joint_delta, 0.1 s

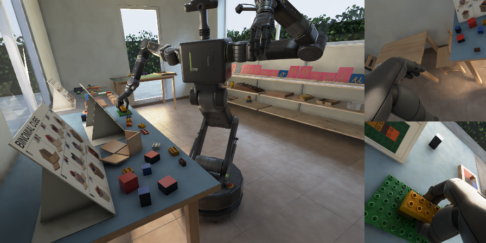R joints 60 121 -115 110 -11 -14 121, 154 -626 762, 3 0 -100, 79 -62 2, 17, tips 15 30 123, 24 64 124, 6 59 123, -10 43 56, -22 42 51. L joints 87 77 -38 123 86 -102 42, 375 341 1128, 0 0 -100, -100 0 0, 96, tips 15 12 123, 21 -106 124, 4 -106 125, -13 -107 122, -28 -104 102. Torso joints 252. Base. Camera 1168 445 1146, -82 -46 -34, -46 88 -6

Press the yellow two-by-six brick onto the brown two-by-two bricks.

R504500496499499502501519t501488501i500511501m500514501r500498503l501499503 B500500500
